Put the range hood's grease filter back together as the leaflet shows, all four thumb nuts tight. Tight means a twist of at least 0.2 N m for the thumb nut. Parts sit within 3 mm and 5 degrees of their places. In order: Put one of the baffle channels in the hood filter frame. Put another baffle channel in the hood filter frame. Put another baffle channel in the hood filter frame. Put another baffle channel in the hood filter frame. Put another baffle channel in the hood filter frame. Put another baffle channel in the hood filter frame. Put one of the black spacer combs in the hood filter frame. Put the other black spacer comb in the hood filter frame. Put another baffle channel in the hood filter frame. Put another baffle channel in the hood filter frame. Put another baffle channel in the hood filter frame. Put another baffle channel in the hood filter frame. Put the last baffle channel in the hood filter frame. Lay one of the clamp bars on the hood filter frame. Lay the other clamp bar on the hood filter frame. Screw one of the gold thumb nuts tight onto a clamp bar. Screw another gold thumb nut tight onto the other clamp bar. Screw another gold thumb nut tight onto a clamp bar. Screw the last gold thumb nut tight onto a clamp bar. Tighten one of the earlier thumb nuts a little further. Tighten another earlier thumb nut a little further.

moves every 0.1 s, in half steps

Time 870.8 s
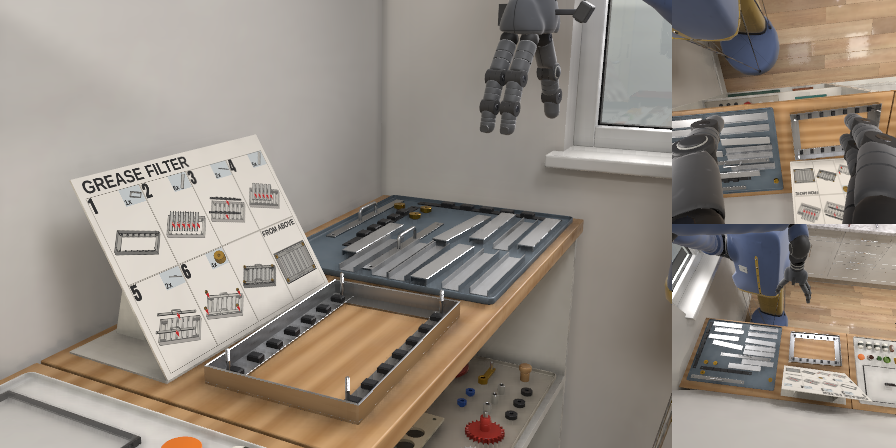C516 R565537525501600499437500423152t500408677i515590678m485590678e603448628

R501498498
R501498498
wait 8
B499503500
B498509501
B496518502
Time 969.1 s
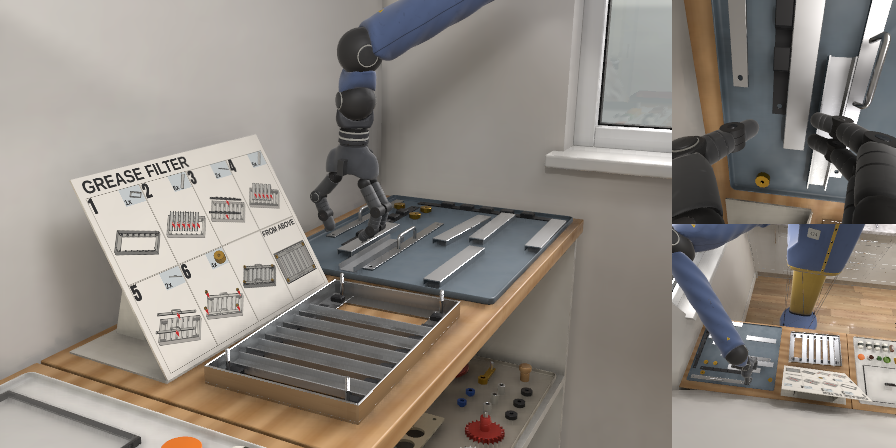C516 R501609622494600503586507450064t500456671i515543673m485543672e601467627

R561484560494500492500
R547490547495500493500
R532494529498500494500
R515496514499500496500
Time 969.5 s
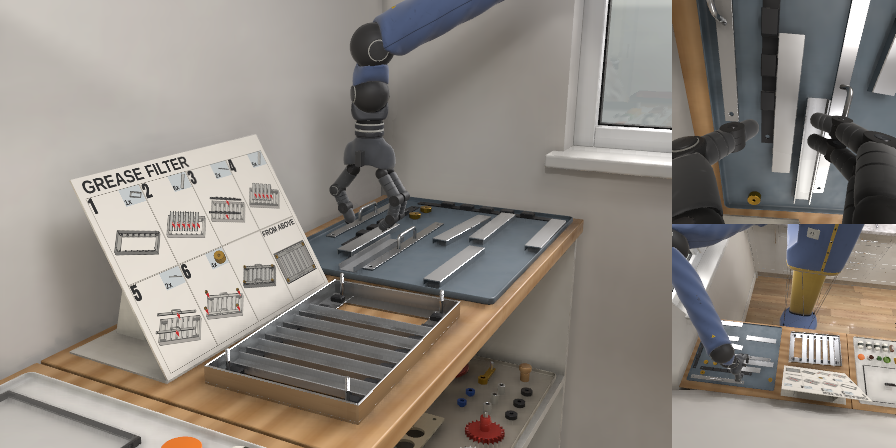C516 R512608633499600500587501450064t500456671i515543673m485543672e608467630

R504496502
hold
hold
hold
R504496478t500502498i500496494m500496494
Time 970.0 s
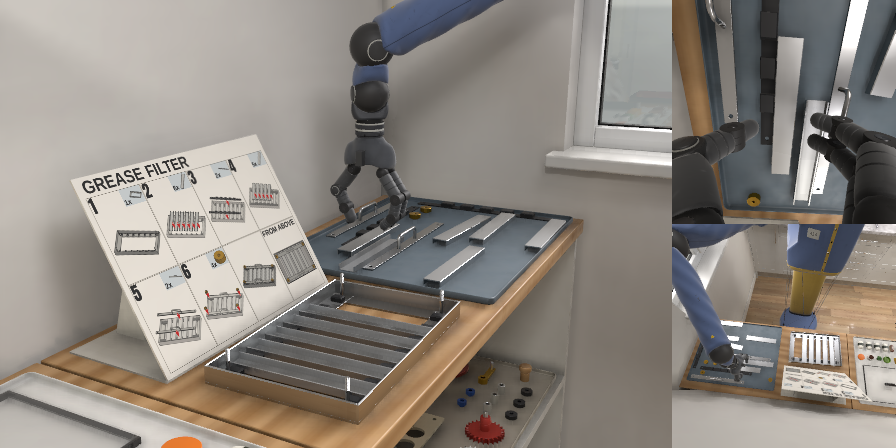C516 R513608633500600500587500450064t500456671i515543673m485543672e609467630

R506496457t500509492i500488488m500488488
R508496438t500512489i500489489m500489489
R509498433i500490493m500490493e493500497
R508498438i500493498m500493498
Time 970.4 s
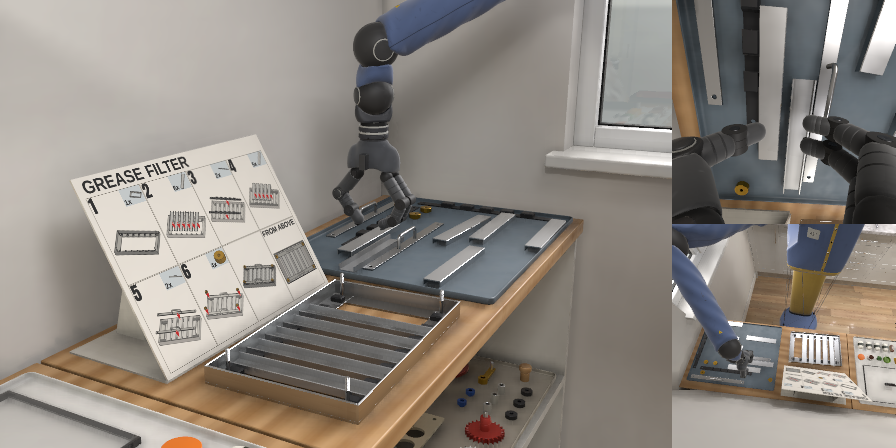C516 R514607624500600500587500450042t500466662i515531661m485531661e609466630

R507498447t500502498
R506498459t500503499
R505498472t500495502i500498499
R504498485t500503500i500500499
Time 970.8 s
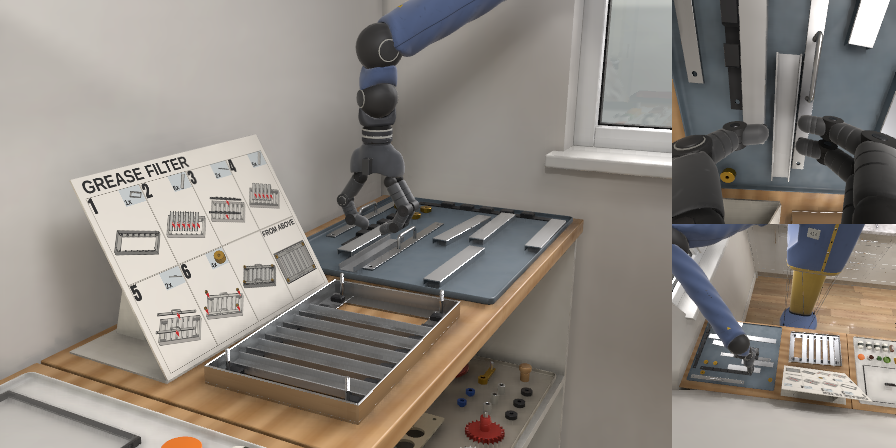C516 R515608613500600500587500450033t500470659i515525660m485525660e608466630

Ri500501500
Ri500501500
hold
R499498496t500499500i500502500m500502500
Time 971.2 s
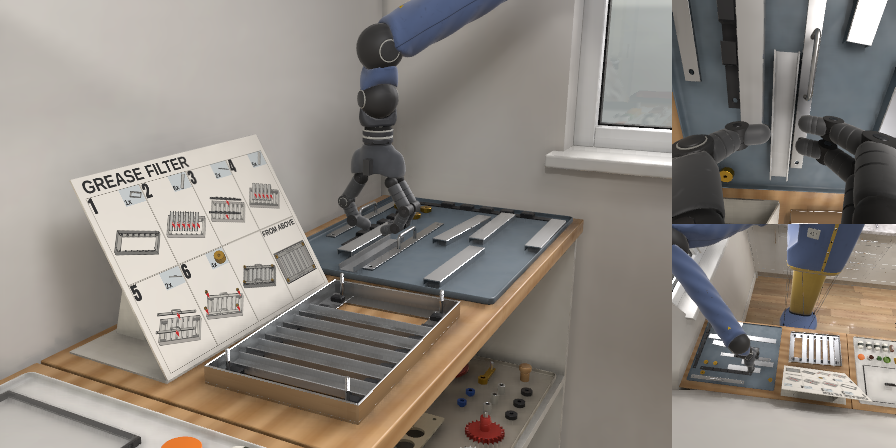C516 R516608613500600500587500450031t500472658i515526660m485525660e608466630

R499510498
R499524498
R502532499
R502532499
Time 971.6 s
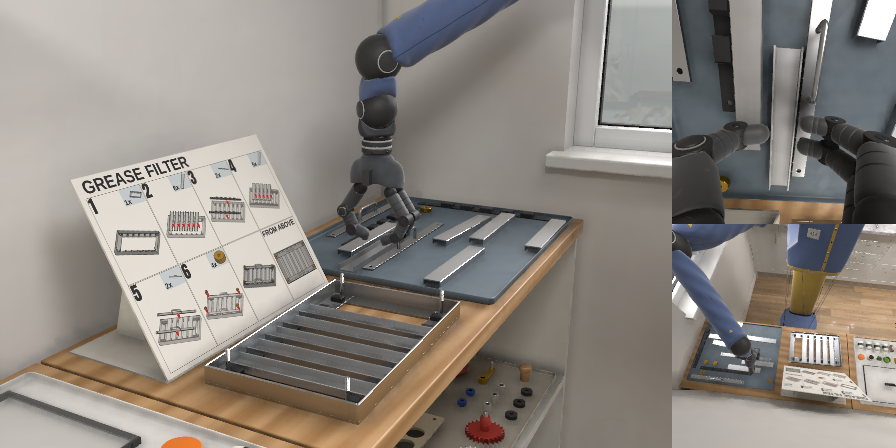C516 R515614613500600500587500450034t500471659i515528660m485527660e607469630

R501524497
R501514497
R502506496
hold
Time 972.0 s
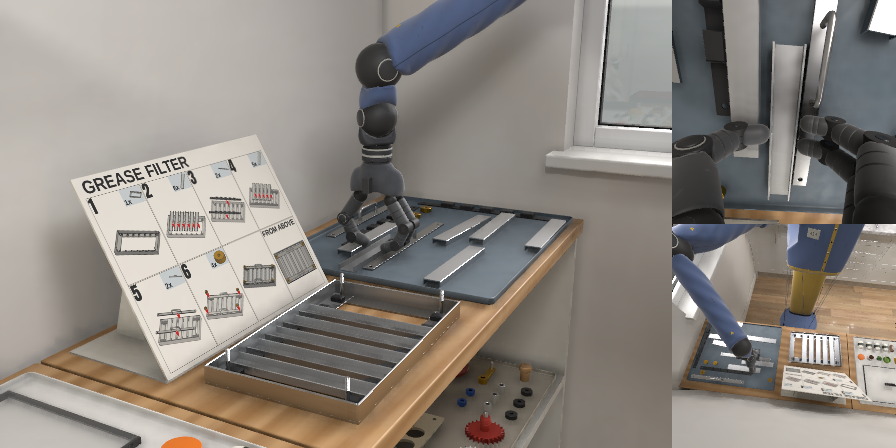C516 R515617613500600500587500450033t500472658i515528660m485527660e606472630

hold
R501500497t500499501
Rt500504501i500496500m500496500
Rt500511501i500489500m500489500
Rt500501500i500499500m500498499
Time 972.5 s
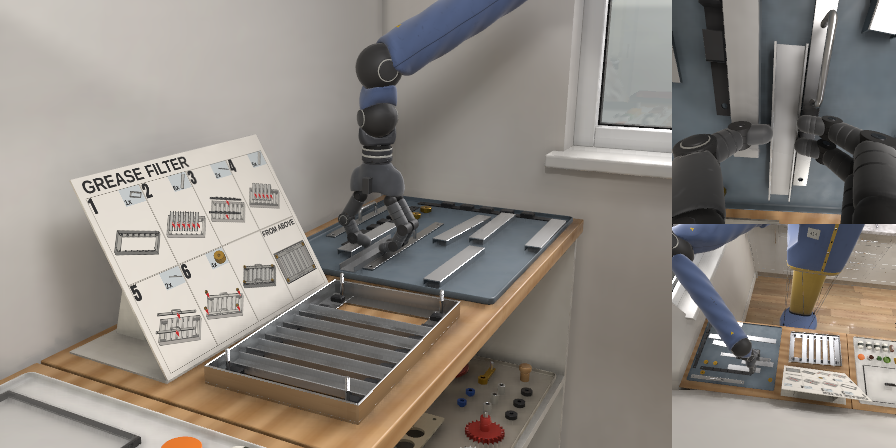C516 R515617613499600500587500450026t500476659i515524661m485524661e606472630

Rt500503498i500498498m500497498
Rt500506495i500495496m500495496
Rt500507497
R502494496t500507497i500494498m500494498
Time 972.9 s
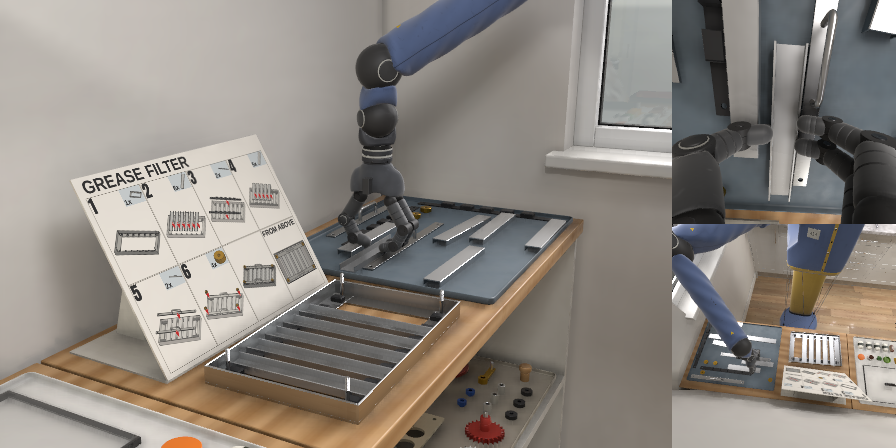C516 R515617613500600500587500450026t500475658i515524660m485524660e606472630

R502472496502498499500
R501446494500494500500t500508497m500493498e504468499
R498428477500480500500e499450496
R496422456500464500500
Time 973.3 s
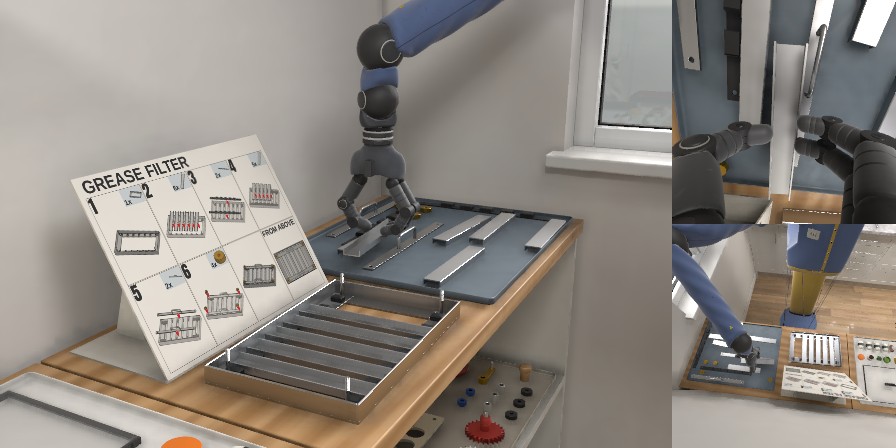C516 R515606610499600500592501460026t500476659i515524660m485524660e608465630

R494436436502456499500
R494460424501456497500
R492478418499456498500
R493486422499454498500
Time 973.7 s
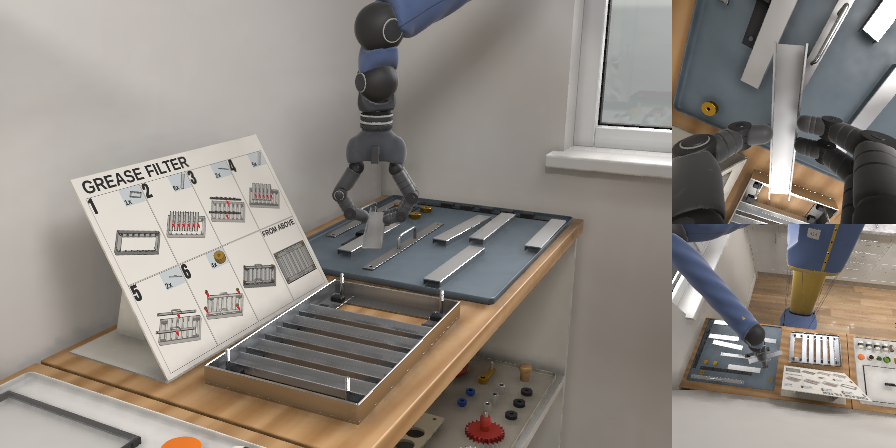C516 R514598596500600500599500488026t500476659i515524660m485524660e603457627

R494492424500454500500
R493496427500456500500e461488478
R496498427499456498500e460488477
R494496429499456498500e464492479
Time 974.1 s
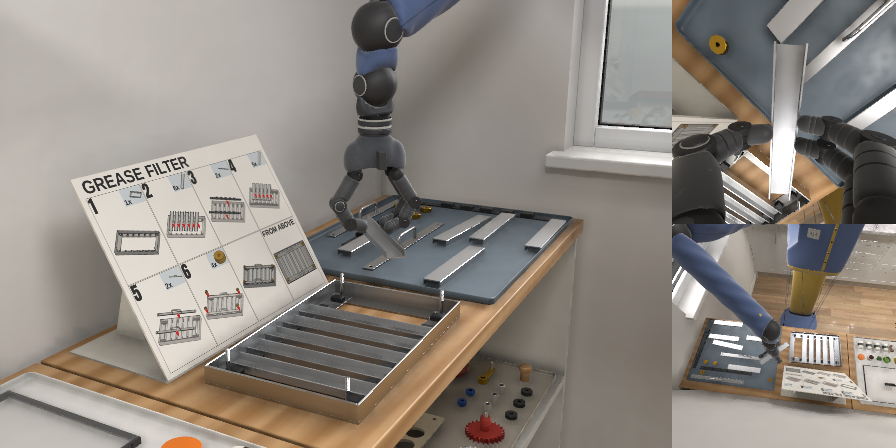C516 R512598578500600500596500528026t500476659i515524660m485524660e594454622

R493496427500456500500e462494477
R493496427500454500500e461492476
R494496424499454498500e460490474
R494498424500456500500e458494471
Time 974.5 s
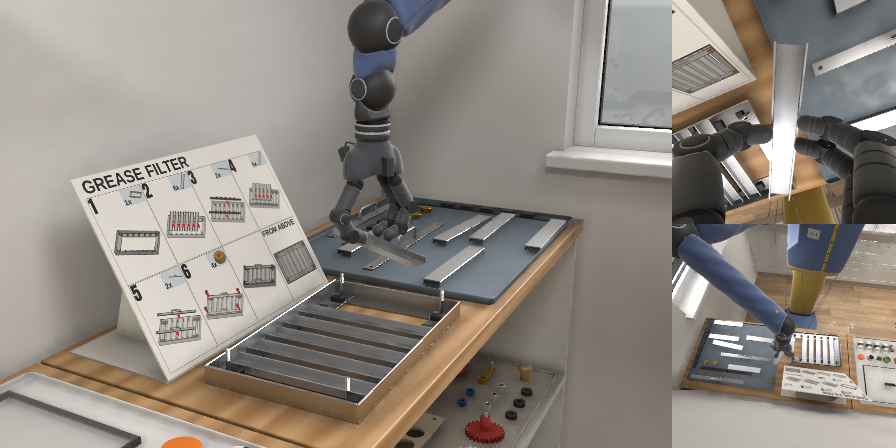C516 R510597562500600500581500559026t500476659i515524660m485524660e585451615

R496500420500456500500e457494469
R495502416497456499500
R492508411497458499500
R492518411500460500500
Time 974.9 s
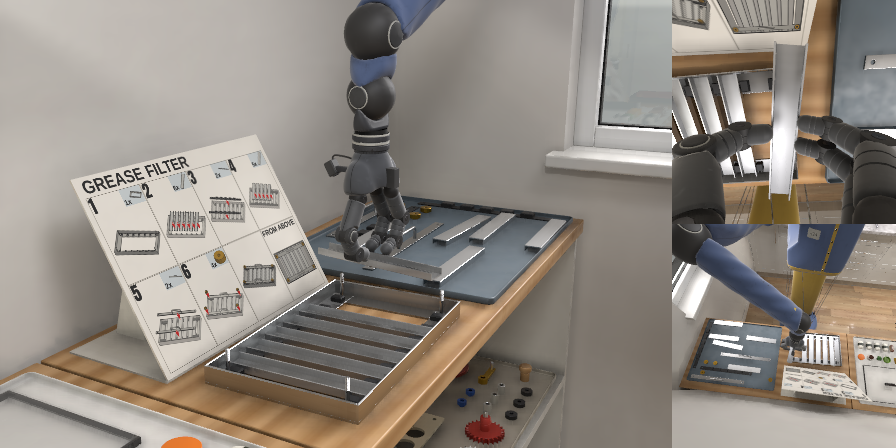C516 R509600544500600500557500582026t500476659i515524660m485524660e574450607

R494532429500472500500
R496540452500486500500
R498538477
R502528492e489522495
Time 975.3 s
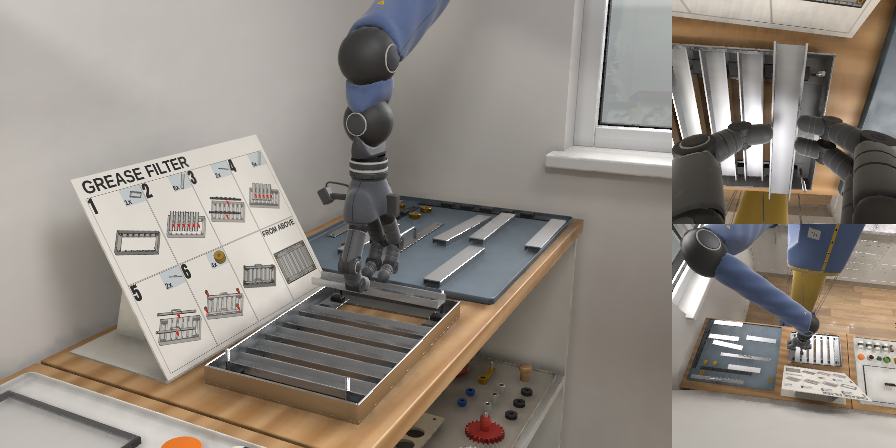C516 R508607535501600500548500588026t500476659i515524660m485524660e565456601

R502512499
hold
R501498497
hold
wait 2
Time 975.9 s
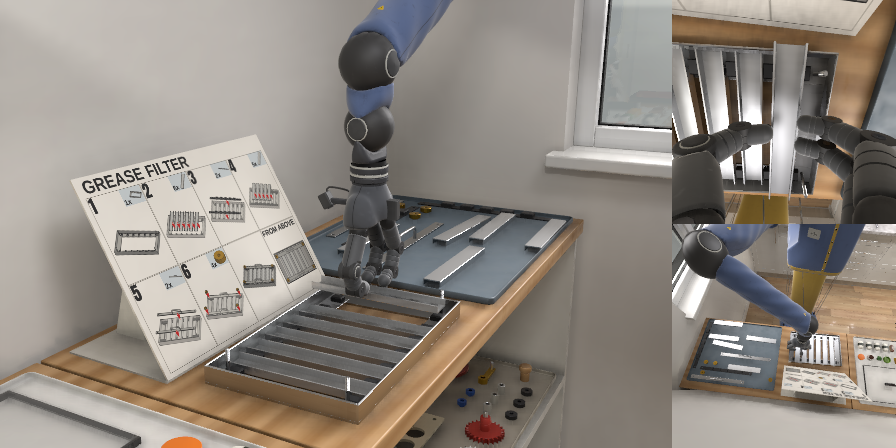C516 R508609535500600500548500587026t500476659i515524660m485524660e564457601

hold
R502498499
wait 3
R502498496
R503498493500498500500
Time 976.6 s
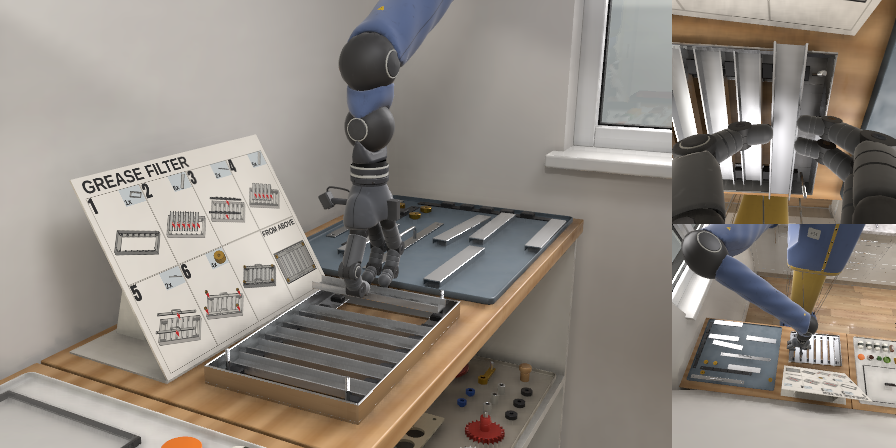C516 R508609535500600500548500587026t500476659i515524660m485524660e565457601

R504500492
R506502491t500508495i500495499m500493497
R505504494
R502504496
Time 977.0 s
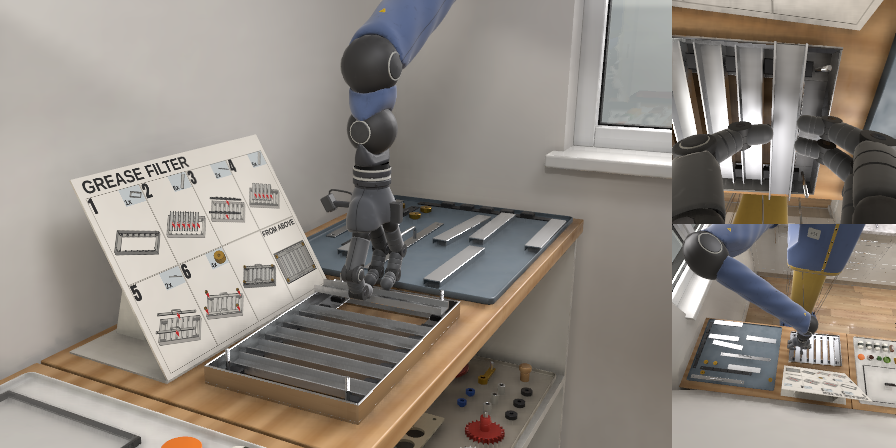C516 R509610534500600500548500588026t500476658i515524660m485524661e564458601

R501506497
R501506497e502524506
R501506497e510534515
R502508499e508534512
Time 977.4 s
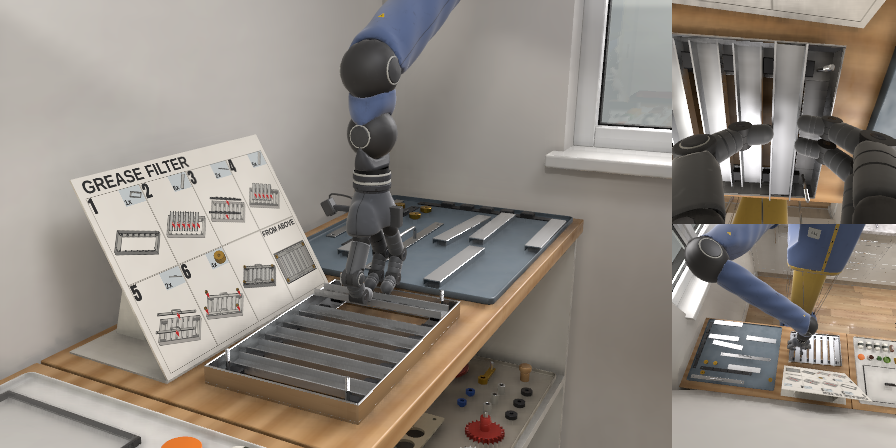C516 R509612534500600500548500588026t500476658i515525661m485524661e565462602

R502510496e507528510
R498506497501498502500e499518503
R501508497
R501506497
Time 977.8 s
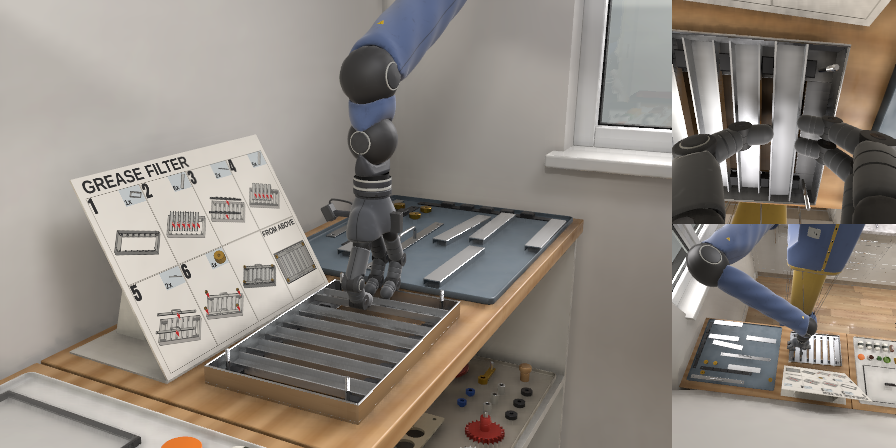C516 R509614534500600500547500588026t500476658i515525661m485524661e565466603

R502510496
R501506497
R501506497
R501506497
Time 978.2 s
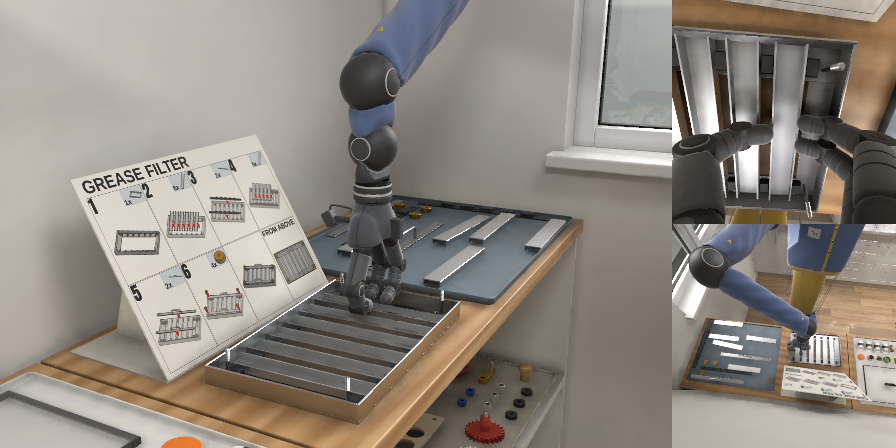C516 R509617534500600500547500588026t500476658i515525661m485524661e565468603

R501506497
R501496497
hold
hold
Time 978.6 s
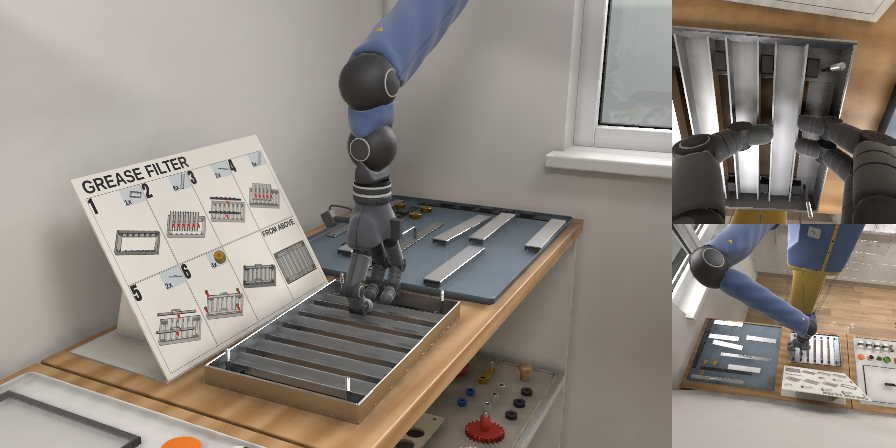C516 R509617534500600500547500588026t500476658i515525661m485524661e565468602

hold
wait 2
Rt500505498i500496499m500495498
R502496499t500501500i500499500m500499500
Rt500499500i500501500m500501500
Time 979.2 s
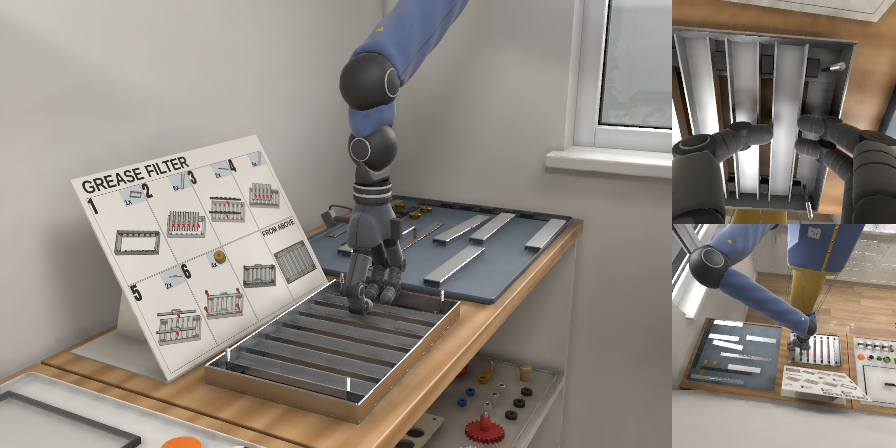C516 R509617534500600500547500588026t500476658i515525661m485524661e565468603

R501494497t500498500i500502500m500502500
R501490497
R502486499
R502468503t500499500i500500499
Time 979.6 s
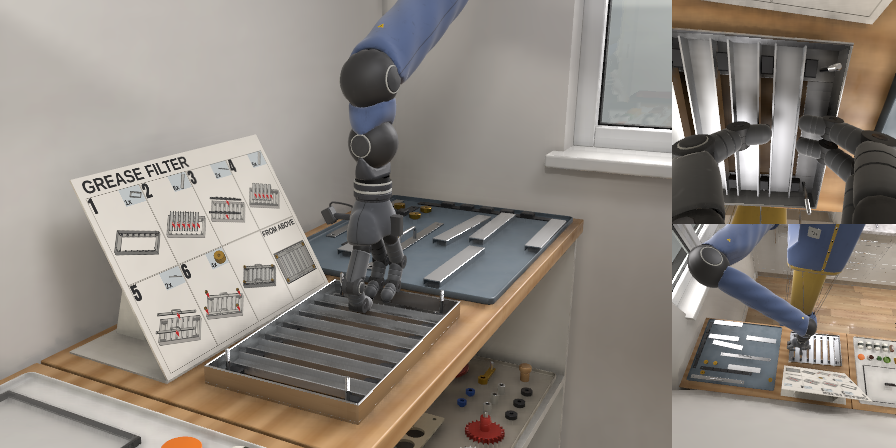C516 R509615534500600500547500588030t500474658i515526661m485526661e565466603

R503450515500506500500m500500499
R505452543500534500500t500499500
R508466572502562499500
R510480581501574497500e554502543
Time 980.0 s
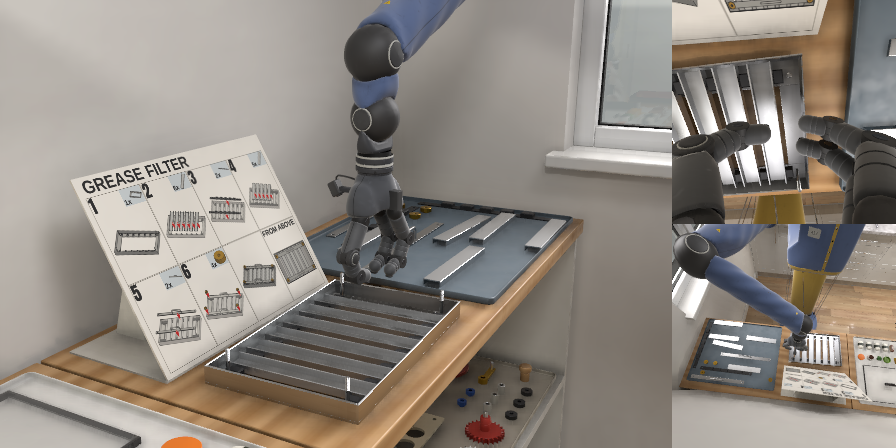C516 R510606544500600500568500574030t500473658i515526660m485526660e574462610

R509488576501576497500
R507494570502576499500
R506496564502576499500
R506496561502576499500
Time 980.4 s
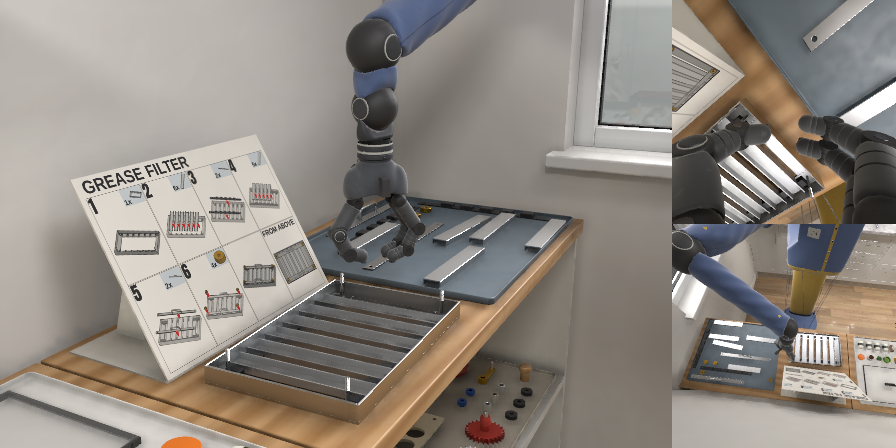C516 R512605559501600500595499531030t500473658i515526660m485526660e585465618

R508498560502578499500e540520526
R509498559502578499500e539518524
R505498557500576500500e541518525
R504498555500576500500
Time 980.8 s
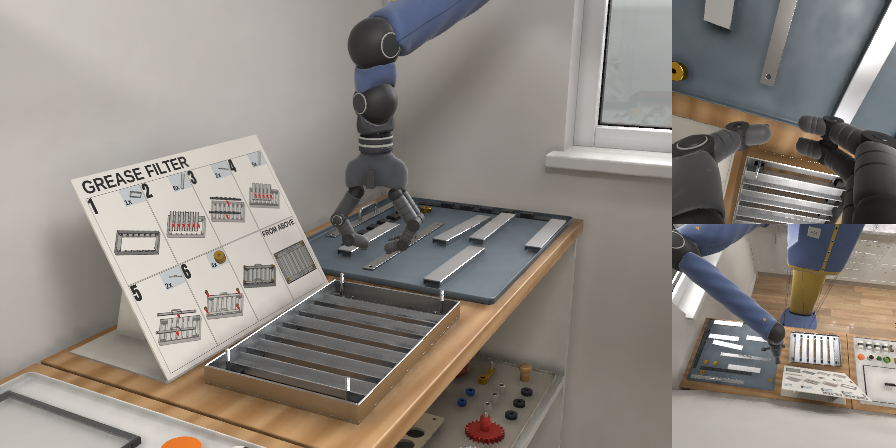C516 R514605574502600499594498465030t500473658i515526660m485526660e595468624

R506498554502576499500
R507496556502576499500
R508498553500576500500
R508496553500578500500
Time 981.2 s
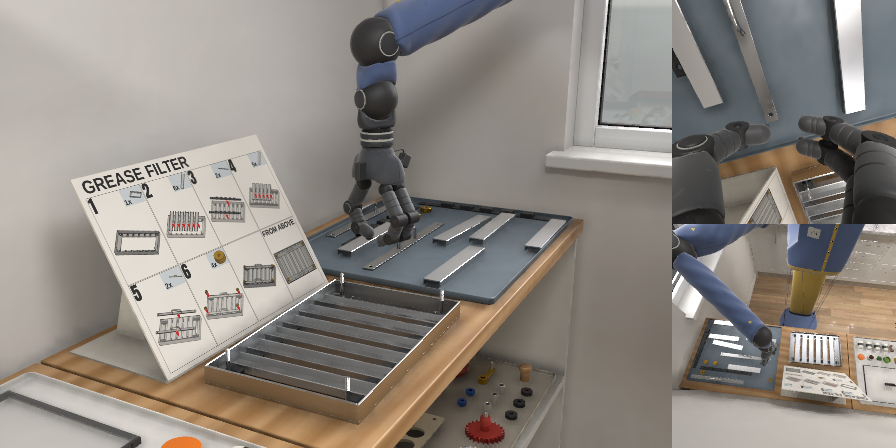C516 R515605586502600498564497423030t500473658i515526660m485526660e604473629

R506498551500576500500
R505498553500576500500e532516514
R506496551500576500500e531512513
R508496553500576500500
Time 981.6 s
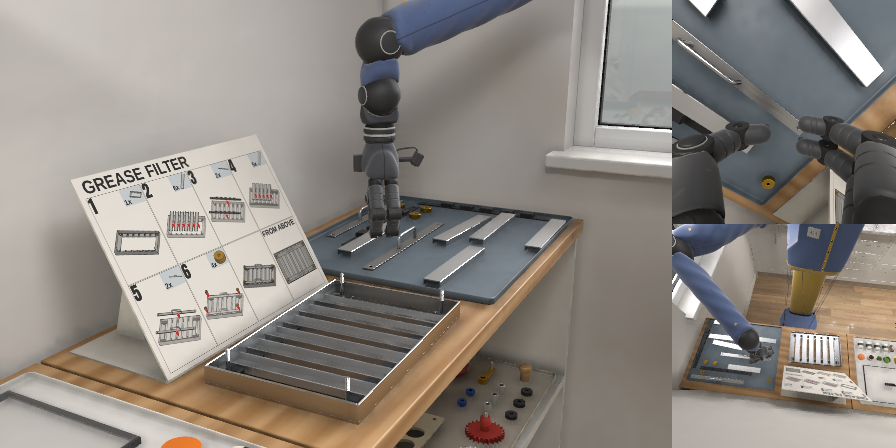C516 R516605599500600496503496400030t500473658i515526660m485526660e611477632

R508498553498576501500
R506498554498578501500e537520511
R509496555500578500500e533514509
R506496554500576500500e527520508
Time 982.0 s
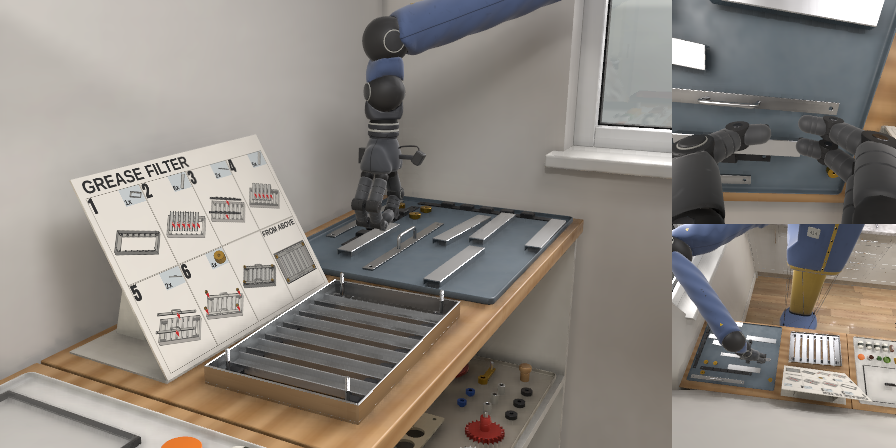C516 R518605612498600496446495416030t500473658i515526660m485526660e619480635

R506498554501574502500e525520507
R507496556501576502500e529516507
R508496560501578502500e523516506
R509498562501576502500e525520505
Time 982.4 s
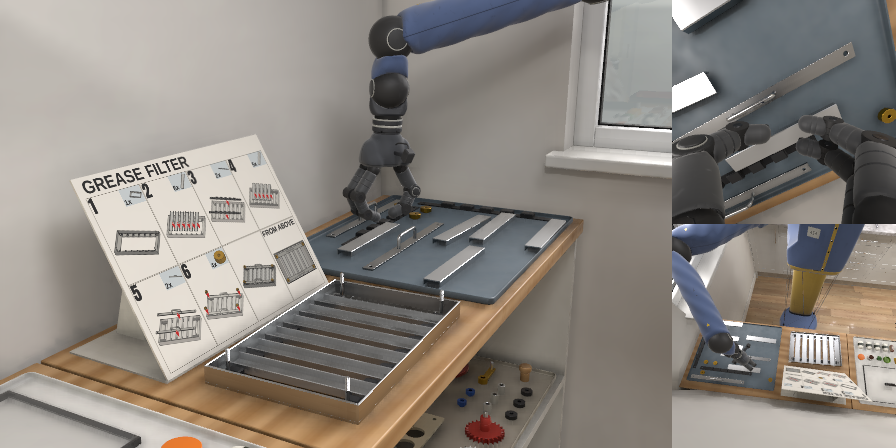C516 R519605624495600497412495453030t500473658i515526660m485526660e626484636

R507496563501576502500e519518504
R509496569501576502500e517516503
R511500572501576502500e514518503
R509496579501576502500e510516500
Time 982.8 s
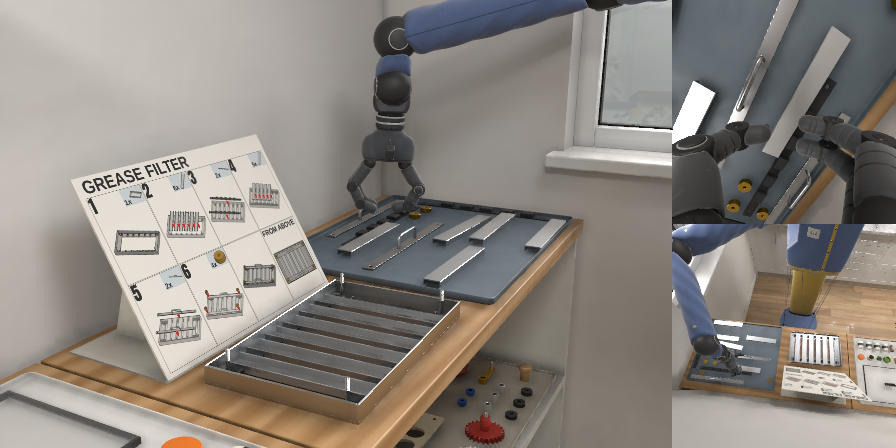C516 R521605641494600501402494518030t500473658i515526660m485526660e630487637

R508498582501570502500e502516499
R509502579501544502500e499512498
R508504568503516501500e493508497
R506508544
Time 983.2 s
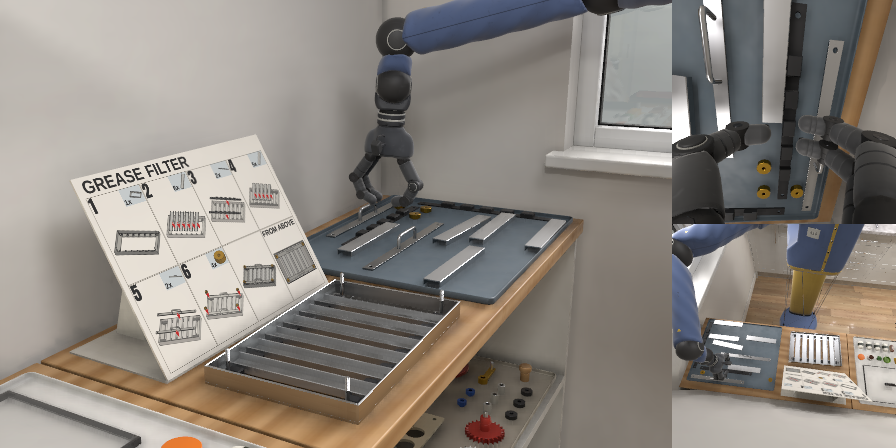C516 R523606658494600502414494550030t500473658i515526660m485526660e630489637

R503512522
R503508508
hold
hold
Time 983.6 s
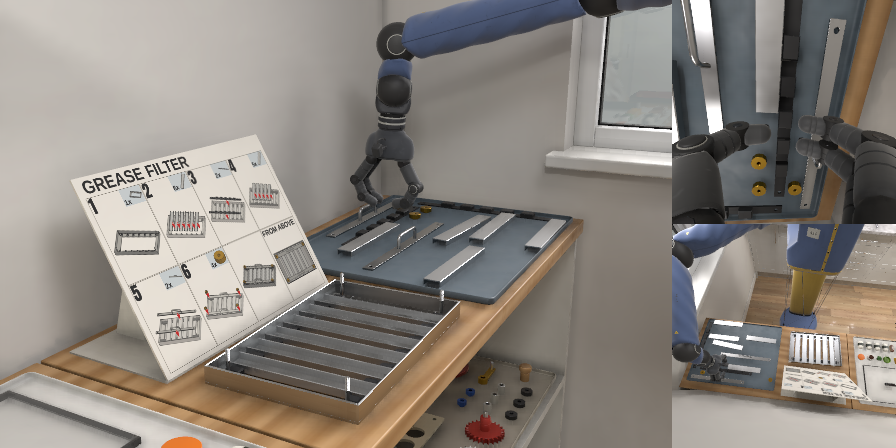C516 R523608663494600503414493550030t500473658i515526660m485526660e630490637

hold
hold
hold
R499496496
R499494496
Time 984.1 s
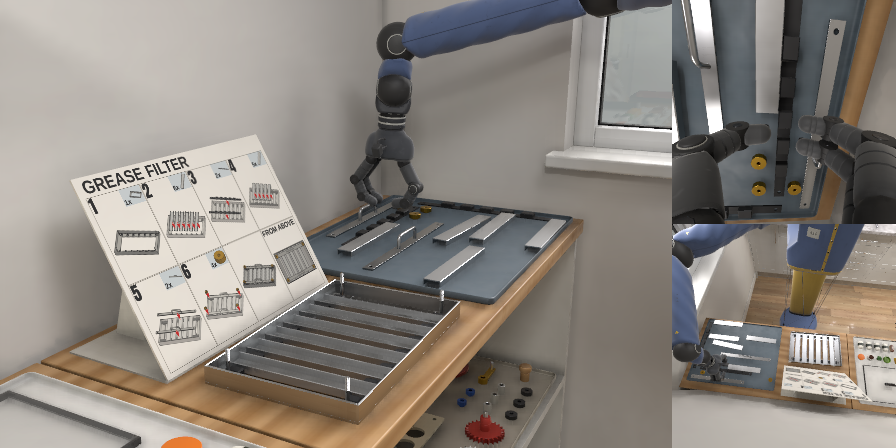C516 R523608663494600504414493550030t500473658i515526660m485526660e630489637

R499494496
hold
hold
hold
R500512500500502500500
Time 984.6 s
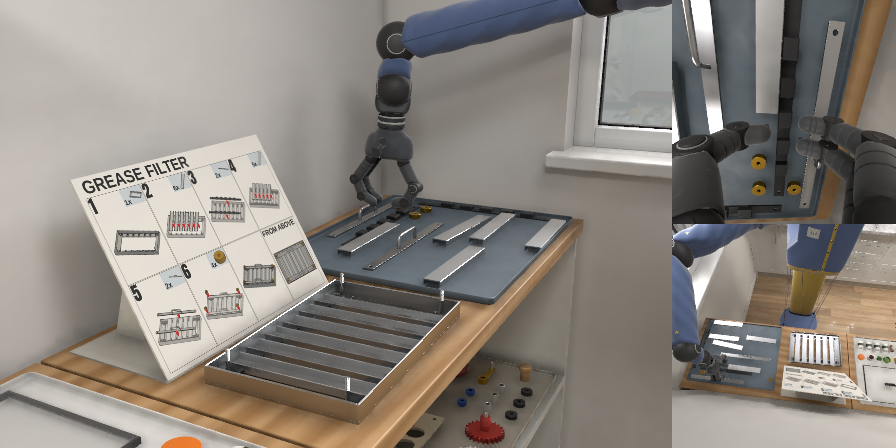C516 R523608663494600504414493550030t500473658i515526660m485526660e630489637

R498528501t500502499i500498499m500498499
R498534501t500503500i500497500m500497500
R499532498t500502500i500498500m500499500
R501524497t500504499i500497499m500497499
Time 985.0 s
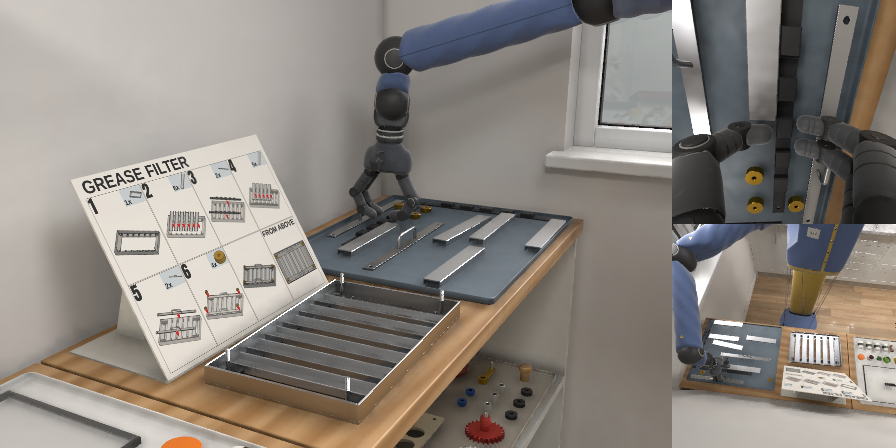C516 R523616663494600503414493551026t500475658i515524660m485524660e628494636

R501514497t500499500i500499500m500499500
R502506499t500502499i500497499m500498499
Rt500504498i500495498m500496499
Rt500507498i500494498m500495499
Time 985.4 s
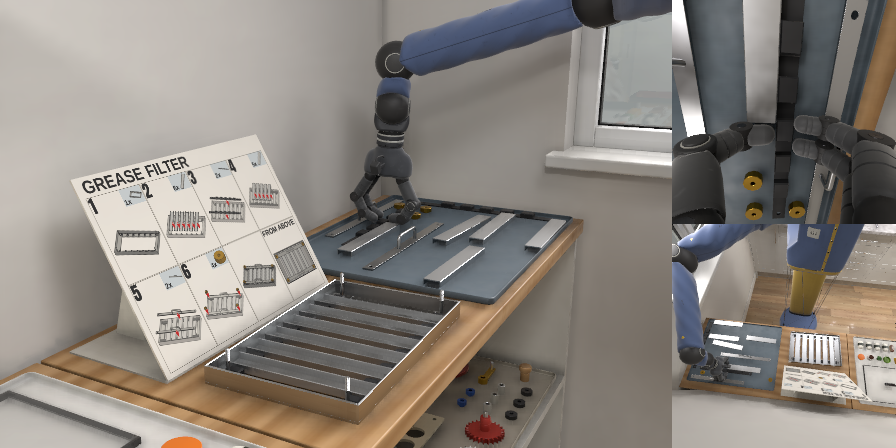C516 R523618663494600504414493551019t500479656i515520658m485520658e628495636

hold
Rt500500503i500499502m500499502
Rt500498502i500501502m500501502
R501498497t500499500i500500501m500499500
Rt500504498i500496499m500496499
Rt500505498i500495498m500495498
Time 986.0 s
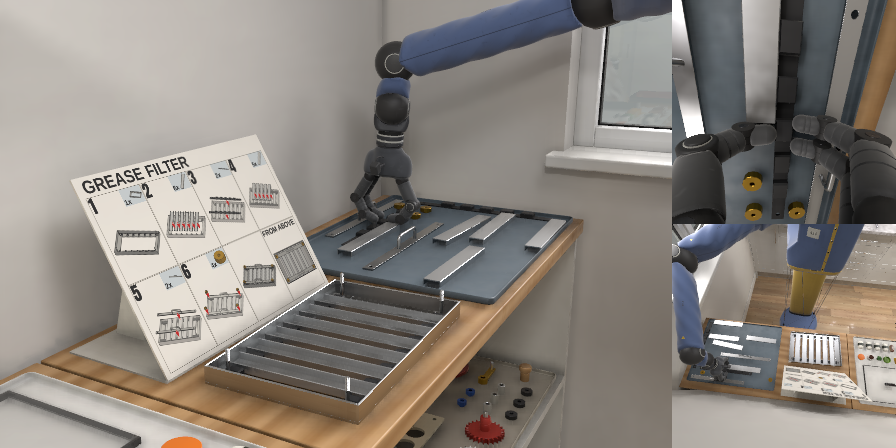C516 R523618663494600504414493551015t500480657i515518660m485518659e627495636

Rt500501501i500495500m500500501
Rt500501500i500499500m500499500
Rt500503499i500498499m500498499
R501494497t500505497i500497497m500496498
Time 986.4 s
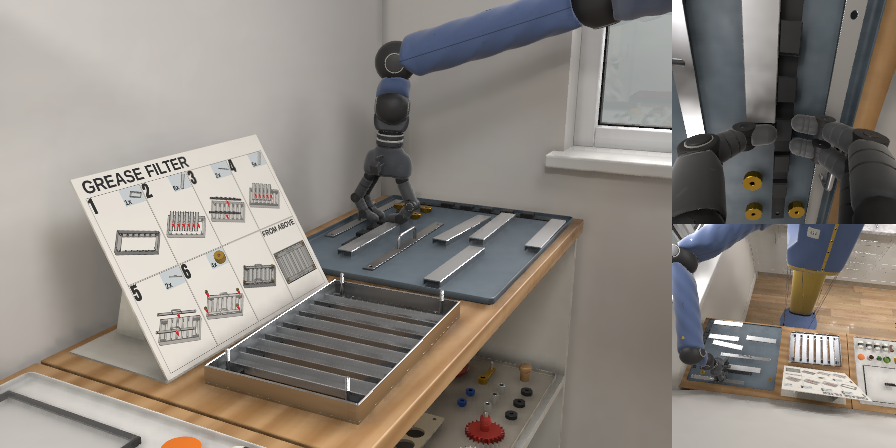C516 R523618663494600504414493551015t500480658i515518660m485518660e627495636

R501472497t500505498
R501444494500498500500i500496498e502474503
R504418485500490500500t500506497e509456506
R507404471500478500500
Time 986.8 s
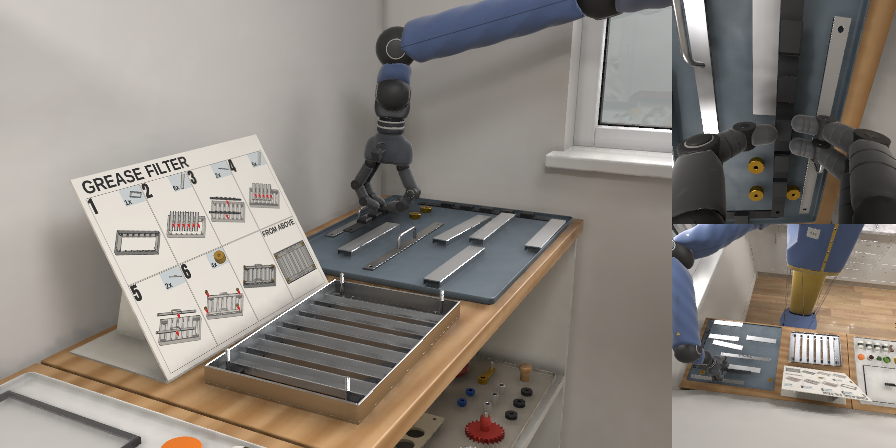C516 R523608663494600504413493548015t500481658i515518660m485518660e630489637

R517414447499466498500
R523436424498460497500e519456506
R526458407498454497500e516452506
R528476400499450496500e516468506
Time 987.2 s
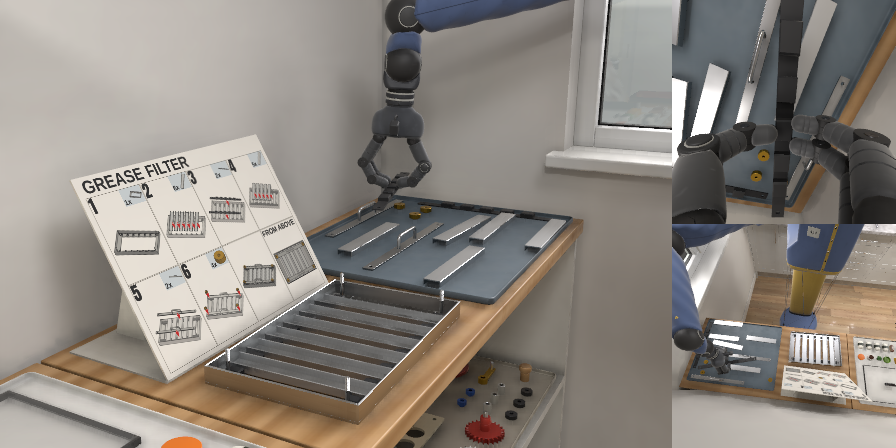C516 R527593648493600502402493520015t500481658i515518660m485518660e637478639

R532490395499448496500e516490506
R530494396498446497500e514498503
R528498400498444497500e507494503
R526500404498444497500
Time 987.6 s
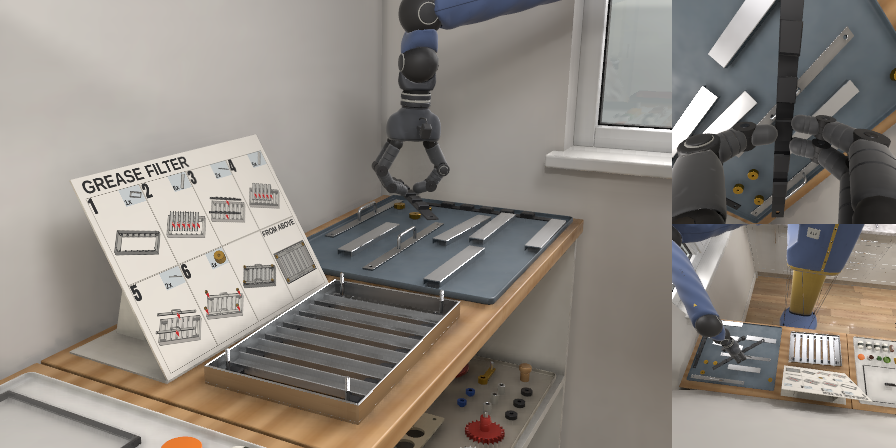C516 R534593626495600500402495480015t500481658i515518660m485518660e641475639

R522496405498444497500
R519500404499446496500
R510498408501446497500
R505498409501446497500e467496494
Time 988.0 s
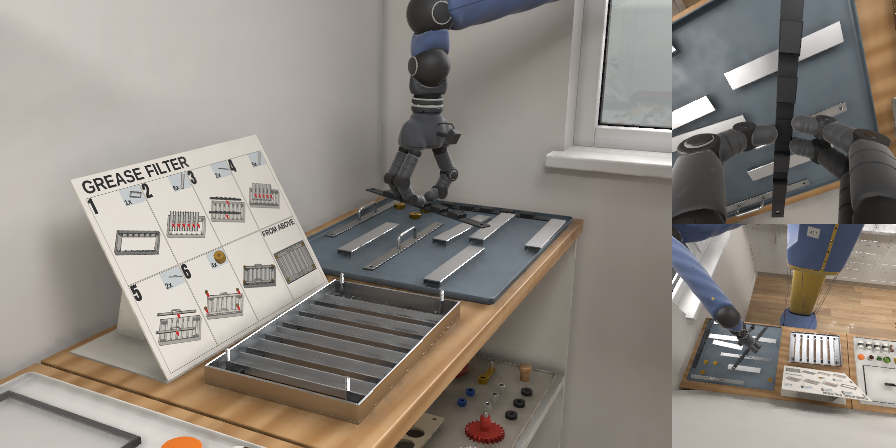C516 R537593606497600499419497442015t500481658i515518660m485518660e638475639

R500496408501446497500e458494492
R495496409499446498500e448472488
R491498409499444498500e437462483
R484496414502446499500e433472481
